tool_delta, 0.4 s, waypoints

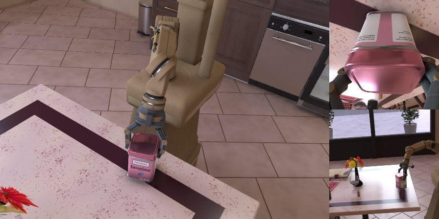R -4 548 489, -12 94 -33, 99 7 -15, 71, tips 0 -43 122, 10 42 123, -10 42 123. Camera 643, 6 64 77, 100 -9 0

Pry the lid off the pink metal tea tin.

R501500502504501498485t500530495i500472497m500473497
